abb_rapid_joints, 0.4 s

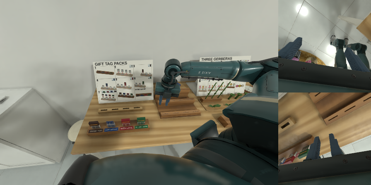R joints 97 79 -102 127 -92 85 87, 344 -321 149, 0 0 -100, -63 -78 0, 24. L joints 85 85 -76 120 94 -98 36, 352 378 213, 0 0 -100, 0 -100 0, 110. Torso joints 382. Base. Head -28 42. Camera 103 -39 537, 65 -35 -67, -47 -88 0
T_ROB_R: MoveAbsJ [97.1,79.0,-101.8,127.0,-91.9,85.2,86.7], vmax, fine, tool0;
T_ROB_R: g_MoveTo 23.9;
T_ROB_L: MoveAbsJ [84.9,84.6,-75.9,120.1,94.2,-97.8,35.7], vmax, fine, tool0;
T_ROB_L: g_MoveTo 110.0;
Set_torso [382.0];
Set_base [0.0,0.0,0.0];
Set_head [-28.1,42.1];

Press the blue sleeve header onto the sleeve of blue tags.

T_ROB_R: MoveAbsJ [96.8,81.2,-101.0,126.2,-91.8,85.8,93.7], vmax, fine, tool0;
Set_base [-0.1,0.0,0.0];
